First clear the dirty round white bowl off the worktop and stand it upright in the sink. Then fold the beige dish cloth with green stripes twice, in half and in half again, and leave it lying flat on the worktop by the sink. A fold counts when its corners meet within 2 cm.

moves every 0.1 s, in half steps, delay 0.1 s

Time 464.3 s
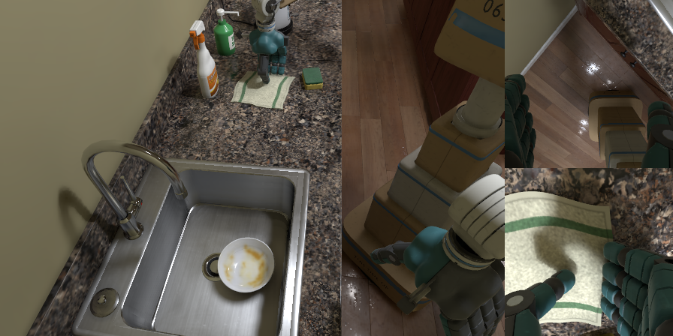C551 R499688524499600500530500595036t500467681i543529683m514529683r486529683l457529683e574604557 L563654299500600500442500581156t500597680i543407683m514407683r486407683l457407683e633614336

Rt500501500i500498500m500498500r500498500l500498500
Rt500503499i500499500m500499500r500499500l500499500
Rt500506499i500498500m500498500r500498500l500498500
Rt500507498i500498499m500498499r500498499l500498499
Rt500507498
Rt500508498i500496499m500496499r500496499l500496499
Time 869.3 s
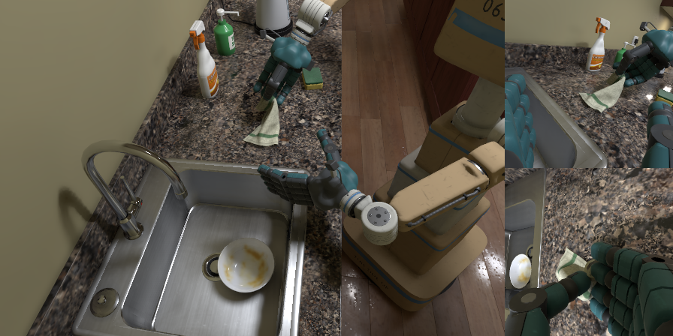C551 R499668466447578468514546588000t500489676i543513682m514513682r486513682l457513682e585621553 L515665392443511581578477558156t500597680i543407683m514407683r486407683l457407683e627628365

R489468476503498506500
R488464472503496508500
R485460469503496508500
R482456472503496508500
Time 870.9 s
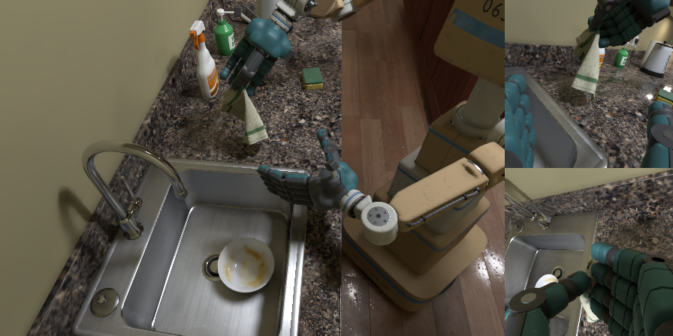C551 R477638442436569468498541591000t500489676i543513682m514513682r486513682l457513682e563627526 L515665392442511581578477558156t500597680i543407683m514407683r486407683l457407683e627629365

R478476477502498504500
R485482484
R490486491500500503500
R496490496500500503500
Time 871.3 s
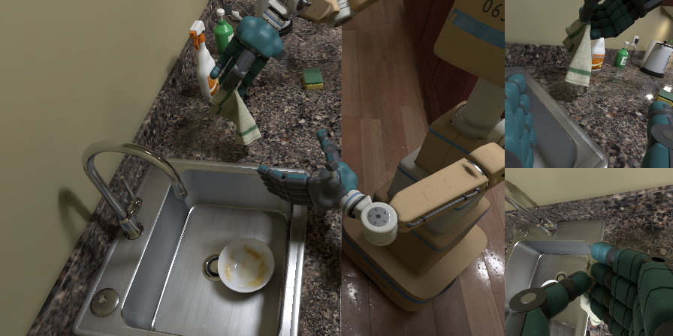C551 R472634437434568468497540592000t500489676i543513682m514513682r486513682l457513682e559628518 L515665392442511581578477558156t500597680i543407683m514407683r486407683l457407683e627629366

hold
hold
hold
hold
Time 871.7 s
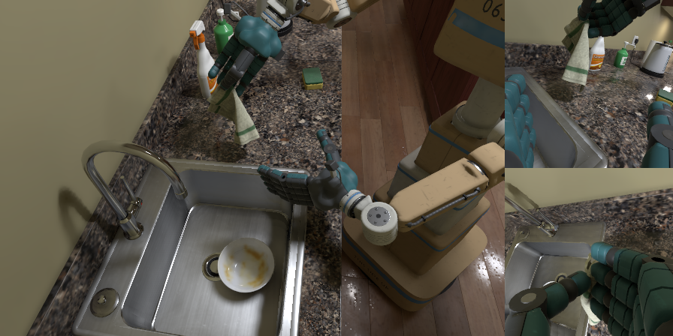C551 R471634437434568468496539592000t500489676i543513682m514513682r486513682l457513682e559628517 L515665392442511581578477558156t500597680i543407683m514407683r486407683l457407683e627629366

hold
hold
hold
hold
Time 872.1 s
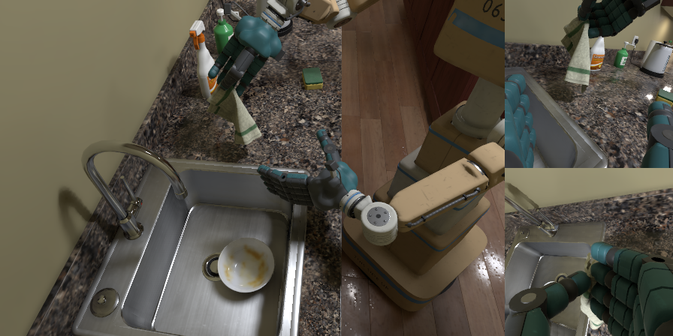C551 R471634437434568468496540592000t500489676i543513682m514513682r486513682l457513682e559628517 L515665392442511581578477558156t500597680i543407683m514407683r486407683l457407683e627629366

hold
hold
hold
hold
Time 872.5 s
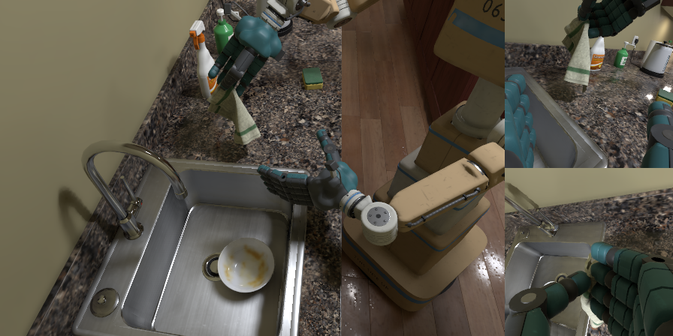C551 R471634437434568468496540592000t500489676i543513682m514513682r486513682l457513682e559628517 L515665392442511581578477558156t500597680i543407683m514407683r486407683l457407683e627629366

hold
hold
hold
hold
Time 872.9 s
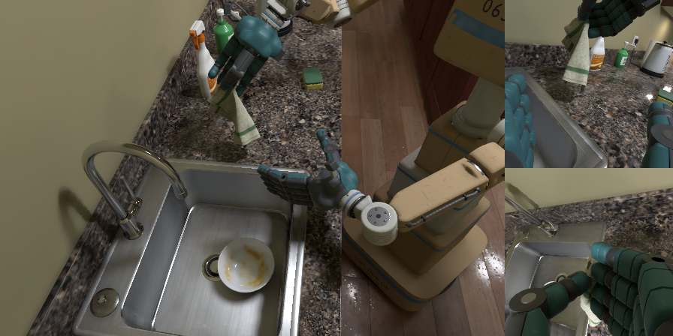C551 R471634437434568468496540592000t500489676i543513682m514513682r486513682l457513682e559628517 L515665392442511581578477558156t500597680i543407683m514407683r486407683l457407683e627629366

hold
hold
hold
hold
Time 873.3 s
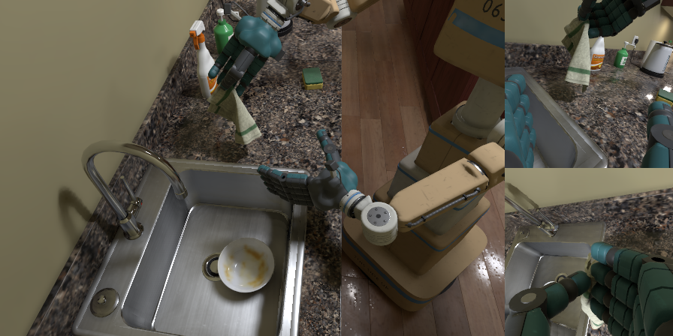C551 R471634437434568468496540592000t500489676i543513682m514513682r486513682l457513682e559628517 L515665392442511581578477558156t500597680i543407683m514407683r486407683l457407683e627629366

hold
hold
hold
hold
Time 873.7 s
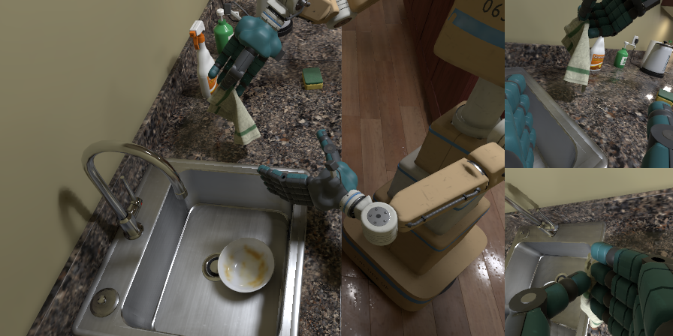C551 R471634437434568468496540592000t500489676i543513682m514513682r486513682l457513682e559628517 L515665392442511581578477558156t500597680i543407683m514407683r486407683l457407683e627629366

hold
hold
hold
hold
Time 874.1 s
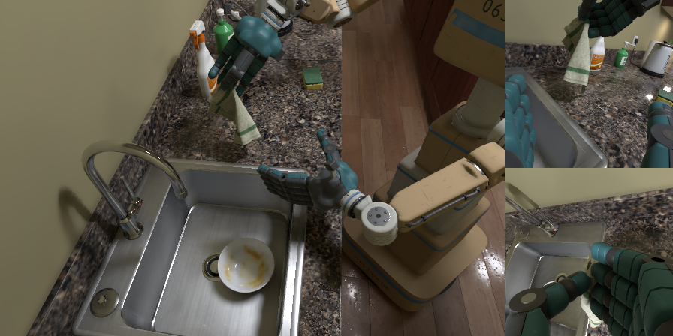C551 R471634437434568468496540592000t500489676i543513682m514513682r486513682l457513682e559628517 L515665392442511581578477558156t500597680i543407683m514407683r486407683l457407683e627629366

hold
hold
hold
hold
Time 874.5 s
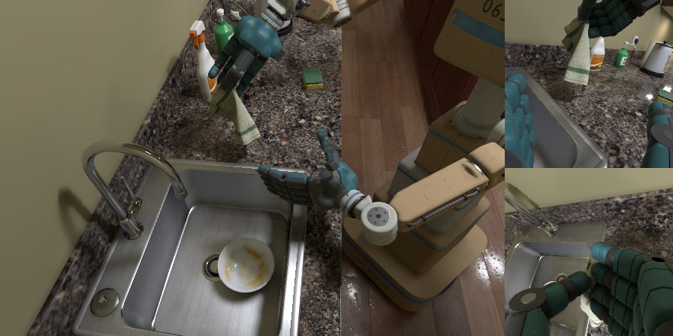C551 R471634437434568468496540592000t500489676i543513682m514513682r486513682l457513682e559628517 L515665392442511581578477558156t500597680i543407683m514407683r486407683l457407683e627629366

hold
hold
hold
hold
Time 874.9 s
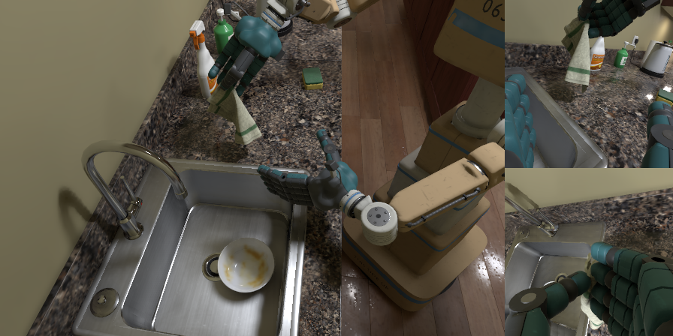C551 R471634437434568468496540592000t500489676i543513682m514513682r486513682l457513682e559628517 L515665392442511581578477558156t500597680i543407683m514407683r486407683l457407683e627629366

hold
hold
hold
hold
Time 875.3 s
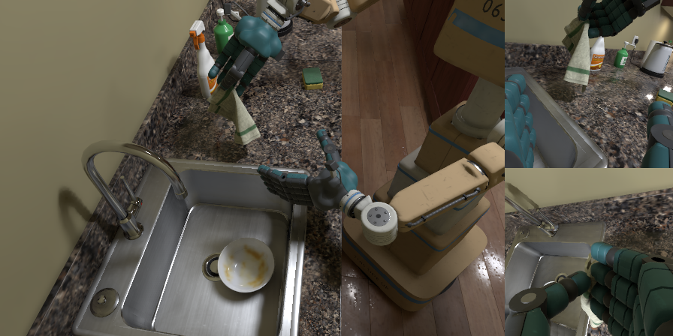C551 R471634437434568468496540592000t500489676i543513682m514513682r486513682l457513682e559628517 L515665392442511581578477558156t500597680i543407683m514407683r486407683l457407683e627629366

hold
hold
hold
R506500500
R509508502
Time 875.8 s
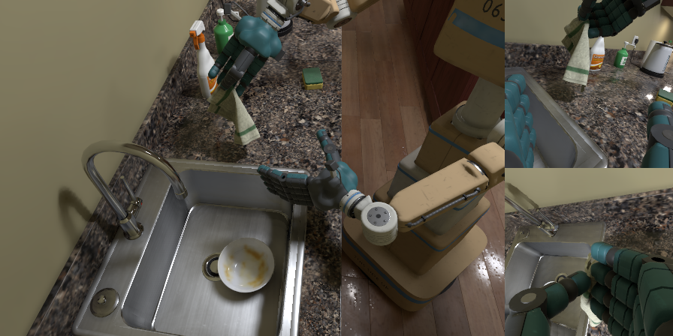C551 R471634437434568468496540592000t500489676i543513682m514513682r486513682l457513682e559628517 L515665392442511581578477558156t500597680i543407683m514407683r486407683l457407683e627629366

R509516505
R510522507499500499500
R513526507
R517528508
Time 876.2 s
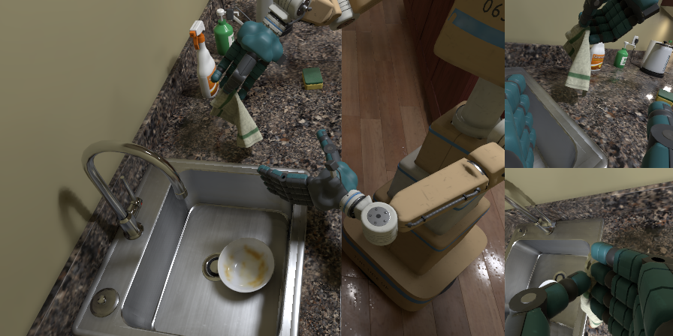C551 R473639438434568468497540592000t500489676i543513682m514513682r486513682l457513682e561630519 L515665392443511581578477558156t500597680i543407683m514407683r486407683l457407683e627629366

R517526508500500497500
R519524509500500494500
R519522509498500493500
R522520509497500494500
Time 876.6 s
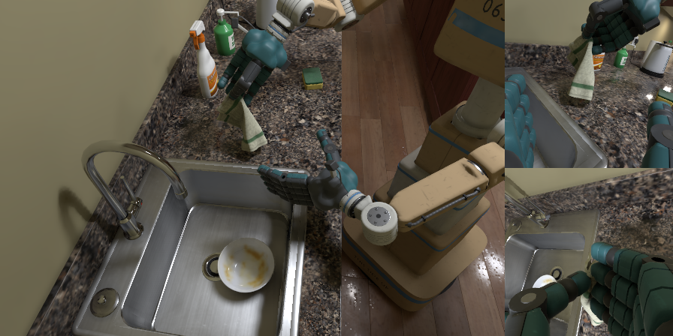C551 R476645440436570467498541591000t500489676i543513682m514513682r486513682l457513682e565632521 L515665392443511581578477558156t500597680i543407683m514407683r486407683l457407683e627629366

R525520512497500494500
R525518512498500493500
R526516513498498493500
R527516514498498493500
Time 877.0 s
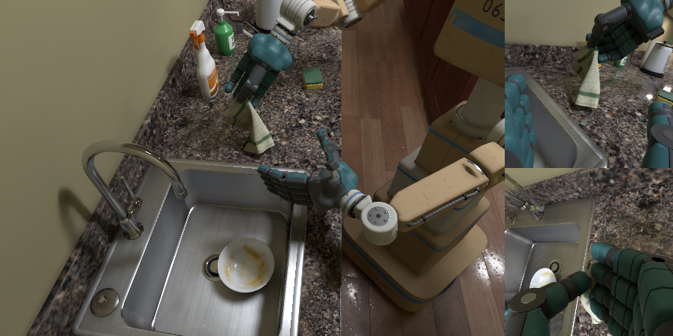C551 R481651443440573466500543590000t500489676i543513682m514513682r486513682l457513682e569633526 L515665392443511581578477558156t500597680i543407683m514407683r486407683l457407683e627628365

R526514516500500494500
R523510513498500496500
R519508509498500496500
R513504507
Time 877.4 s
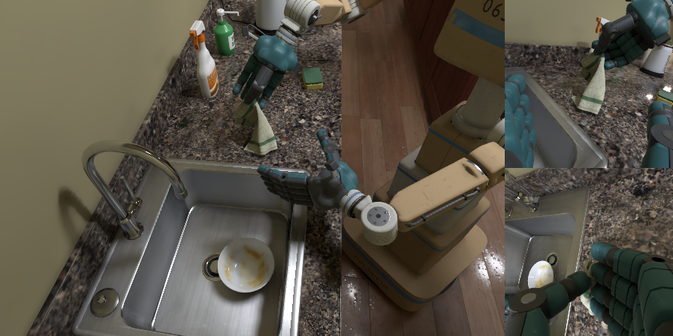C551 R486654446443574465501544590000t500489676i543513682m514513682r486513682l457513682e572632530 L515665392443511581578477558156t500597680i543407683m514407683r486407683l457407683e627628365

R509500502
hold
hold
hold
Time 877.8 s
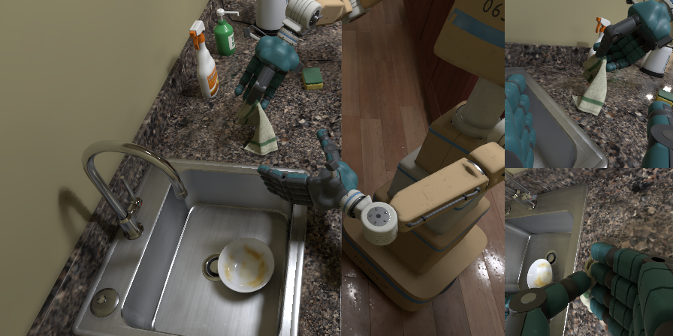C551 R487655446443575465502544590000t500489676i543513682m514513682r486513682l457513682e573632531 L515665392443511581578477558156t500597680i543407683m514407683r486407683l457407683e627628365

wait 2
R507500504500502497500
R512506508498502496500
R516512512498504493500
R520516516498506493500
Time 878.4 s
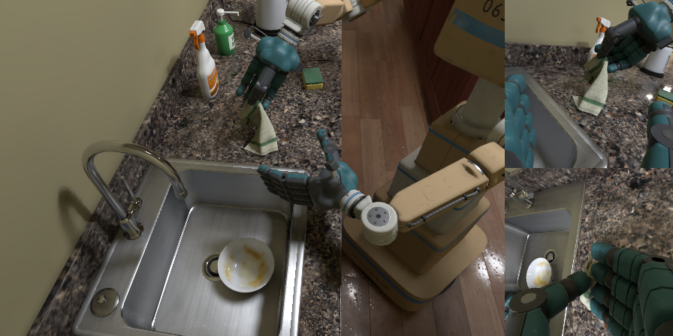C551 R488657447445576465504544590000t500489676i543513682m514513682r486513682l457513682e573632532 L515665392443511581578477558156t500597680i543407683m514407683r486407683l457407683e627628365

R524518522498506490500
R526520524498506487500
R528522526498506487500
R528526526498508487500
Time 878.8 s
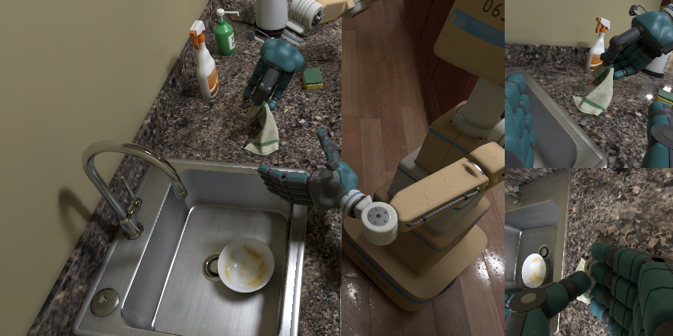C551 R493662453450580467513545589000t500489676i543513682m514513682r486513682l457513682e576630538 L515665392443511581578477558156t500597680i543407683m514407683r486407683l457407683e627628365

R531526526497508486500
R529526527498508487500
R529526527498512487500
R528526526495520487500
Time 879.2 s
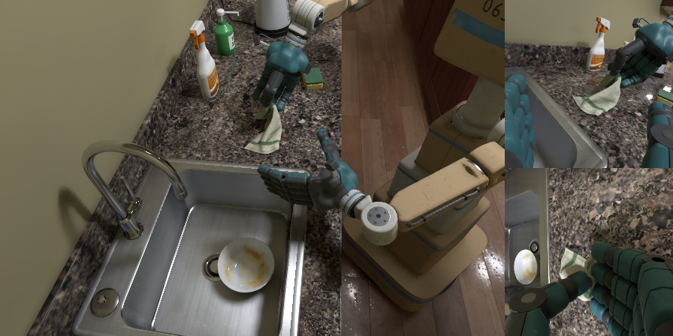C551 R499668458455583468522545587000t500489676i543513682m514513682r486513682l457513682e579628542 L515665392443511581578477558156t500597680i543407683m514407683r486407683l457407683e627628365

R528528529495524487500
R527528530497526489500
R527526530497526489500
R525524529495526487500
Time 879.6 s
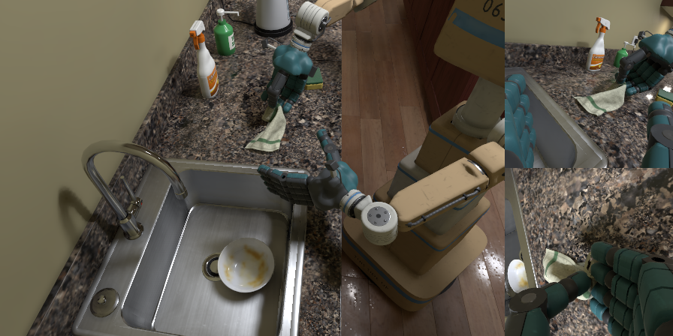C551 R505676465458587474543545578000t500489676i543513682m514513682r486513682l457513682e586629546 L515665392443511581578477558156t500597680i543407683m514407683r486407683l457407683e627628365

R522520526497528489500
R521518522498528490500
R518514516497528492500
R513510515495530493500
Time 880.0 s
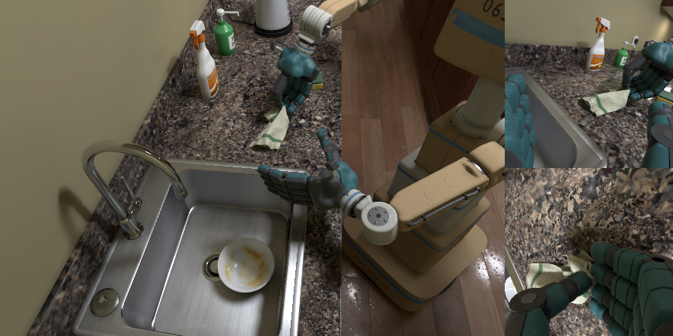C551 R508680469459589479560543567000t500489676i543513682m514513682r486513682l457513682e589630546 L515665392443511581578477558156t500597680i543407683m514407683r486407683l457407683e627628365

R513508512494532495500
R513506512495532493500
R513506512495530493500
R513506509497530494500
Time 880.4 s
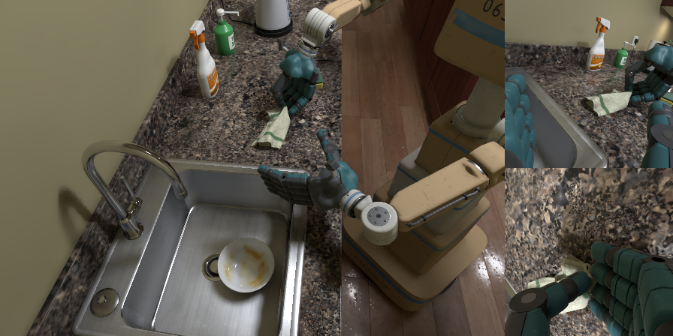C551 R511683472460590485576542549000t500489676i543513682m514513682r486513682l457513682e591633545 L515665392443511581578477558156t500597680i543407683m514407683r486407683l457407683e627628365

R517508508497532494500
R521506506495530493500
R526506505495528493500
R527506500496524496500
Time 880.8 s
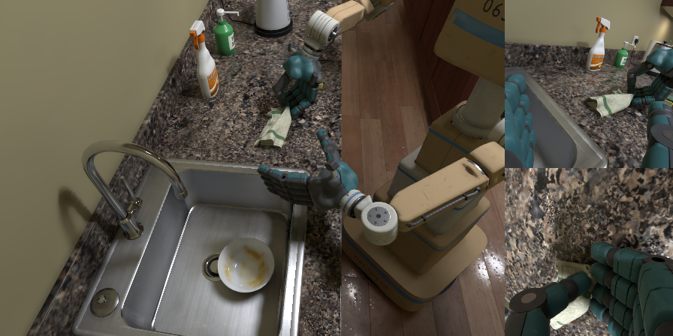C551 R514685474461592491587540529000t500490676i543513682m514513682r486513682l457513682e594636542 L515665392443511581578477558156t500597680i543407683m514407683r486407683l457407683e627628365

R521506498497518497500
R515504498498512496500t500510496
R508500497499506499500
R504498498
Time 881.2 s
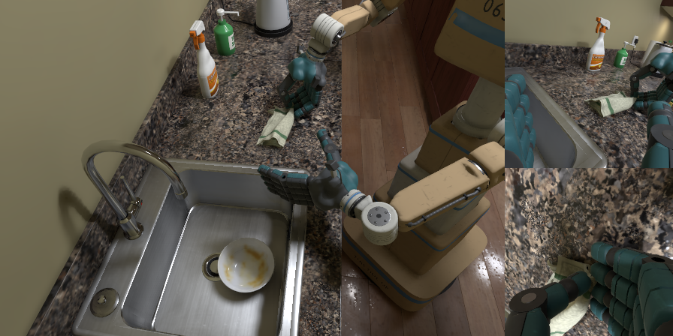C551 R518687474463593493591538517000t500490676i543513682m514513682r486513682l457513682e597640539 L516665392443511581578477558156t500597680i543407683m514407683r486407683l457407683e627628365

R503496500500500500500m500494498r500494498
Ri500494498l500494498
hold
hold
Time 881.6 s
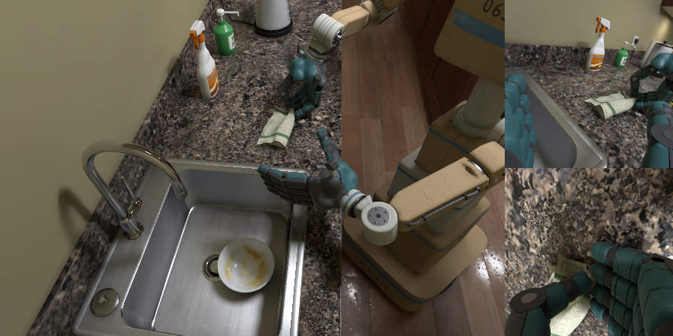C551 R518687474463592493591538517000t500490676i543513682m514513682r486513682l457513682e598640539 L515665392443511581578477558156t500597680i543407683m514407683r486407683l457407683e627628365

Rt500511496
R506496500499496501500
R510496498500494503500
R514498497499492504500
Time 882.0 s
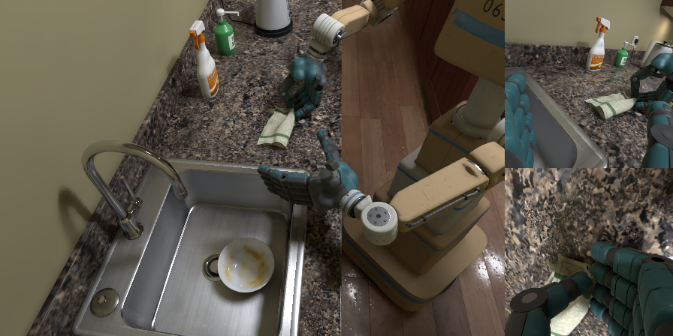C551 R519687474462592492590539519000t500490676i543513682m514513682r486514682l457513682e598640540 L515665392443511581578477558156t500597680i543407683m514407683r486407683l457407683e627628365

R515498495499490504500t500511495i500493498m500493498r500493498l500493498
R517496496499488504500
R518494495497488506500
R518496498497488506500
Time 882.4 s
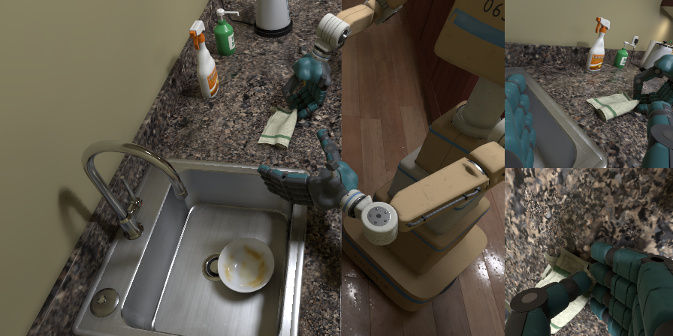C551 R521687473460591489587542526000t500490676i543513683m514513683r486513683l457513683e602640541 L515665392443511581578477558156t500597680i543407683m514407683r486407683l457407683e627628365

R517498496499488504500
R514496497499488504500r500493497
R511494497499490504500
R511494500
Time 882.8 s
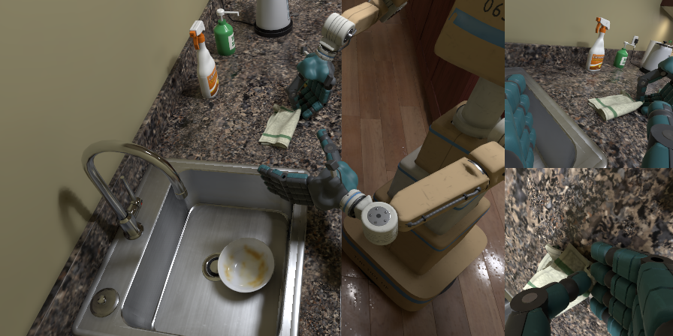C551 R524687472458589484583545533000t500490677i543513683m514513683r486513683l457513683e606639544 L515665392443511581578477558156t500597680i543407683m514407683r486407683l457407683e627628365

R508496500499496501500
hold
hold
hold
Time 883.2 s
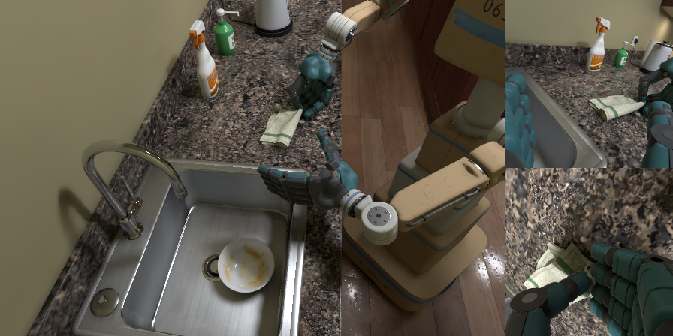C551 R525686472458589482582546534000t500490677i543513683m514513683r486513683l457513683e607638545 L515665392443511581578477558156t500597680i543407683m514407683r486407683l457407683e627628365

hold
R503496500500504500500
R503496500500508497500
R501496499501512496500
R501496499501516496500
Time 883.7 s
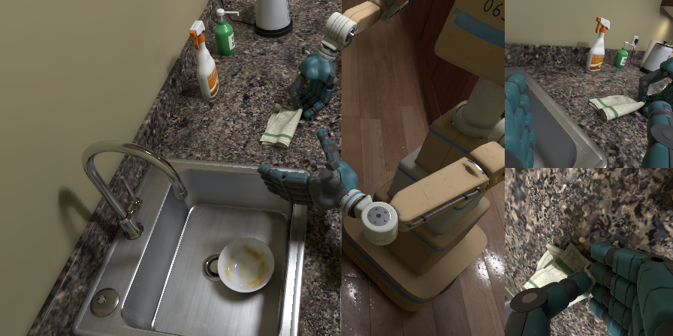C551 R525686472458590484584545531000t500490677i543513683m514513683r486513683l457513683e607638545 L516665392442511581578477558156t500597680i543407683m514407683r486407683l457407683e627628365

R503498500501522493500
R503498500500524492500
R500498500501524493500
R501498501502524491500
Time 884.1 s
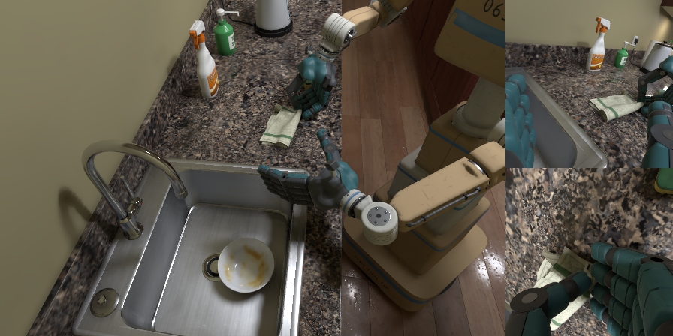C551 R525687472461592491590540517000t500490676i543513683m514513683r486513683l457513683e605642539 L515665392442511581578477558156t500597680i543407683m514407683r486407683l457407683e627628365

R503498500501524490500
R501498499500524492500
R503498497501524493500
R501496499502524491500
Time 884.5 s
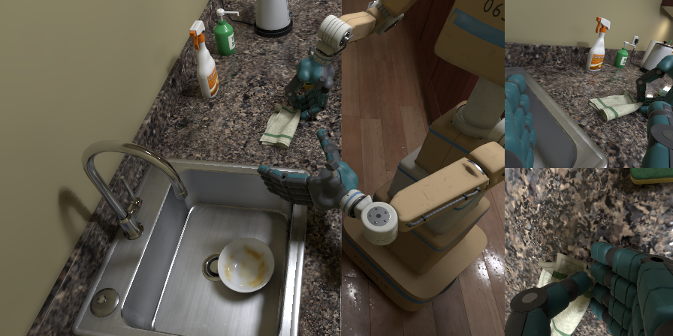C551 R524687472466594498594534500000t500490676i543513683m514513683r486513683l457513683e602645534 L515665392442511581578477558156t500597680i543407683m514407683r486407683l457407683e627628365

R501496499502524491500t500512495
R500496497500524492500
R501498499501522493500
R501498501501518493500i500493497m500493497
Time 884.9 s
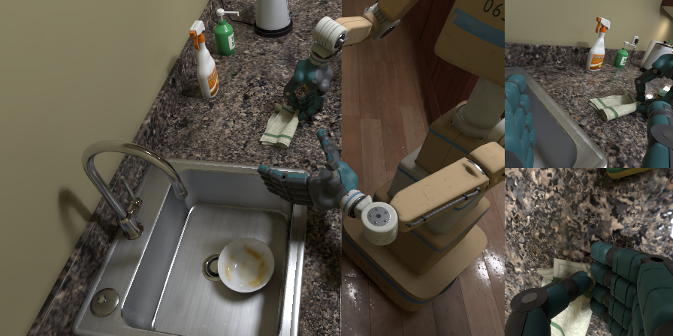C551 R524687472473596505594527482000t500490676i543513683m514513683r486513683l457513683e597647527 L515665392442511581578477558156t500597680i543407683m514407683r486407683l457407683e627628365

R503496500501514496500l500493497
R503496500500510497500
hold
R503496500500502500500
